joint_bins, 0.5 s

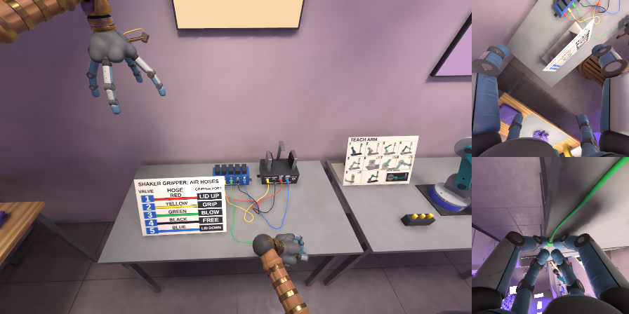R joints -20 -12 0 103 -45 -95 59, 466 -312 26, 16 -69 -70, 70 -42 58, 18, tips 0 -22 178, 19 1 176, 0 16 175, -16 0 175. L joints 46 107 -78 76 -76 105 -57, 764 336 676, 0 0 -100, 0 -100 0, 195, tips 0 110 179, 110 0 179, 0 -110 179, -110 0 179. Torso joints 533. Base. Camera 119 -1 982, 72 -3 -69, -4 -100 0

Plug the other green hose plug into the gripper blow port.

127 126 125 125 120 130 150 26 128 128 128 128 128 128 128 128 128 128 128 128 128 128 128 128 128 128 128 255 128 128 128 128 128 128 128 128 128 128 128 128 128 128 128 128
